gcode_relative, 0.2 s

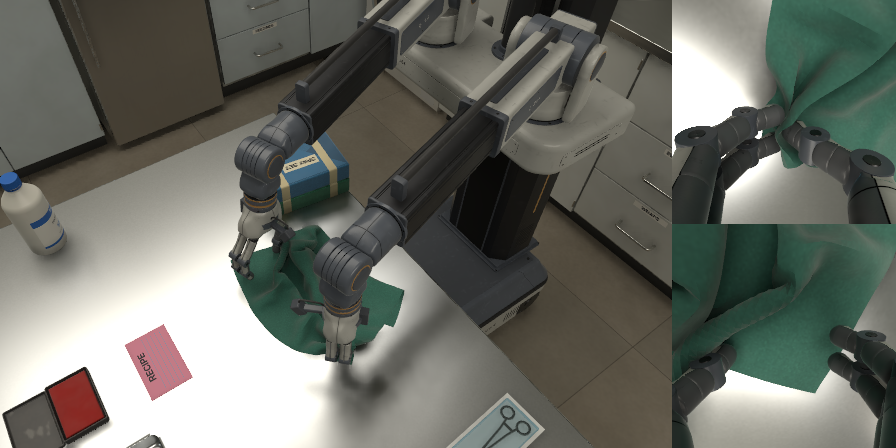R 715 103 904, 14 5 -99, 95 28 15, 69, tips 0 -45 146, 12 41 146, -12 42 147. L 692 353 908, 0 0 -100, -72 -69 0, 0, tips 0 7 143, 12 -8 144, -12 -7 144. Camera 963 734 1810, -36 -53 -77, -82 57 0

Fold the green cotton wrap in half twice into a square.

T1 G91 G1 X-10.1 Y2.3 Z-2.7 A-0.4 B1.7 C-0.4 S68.1
T1 M100 (thumb) 0.0 1.0 0.0
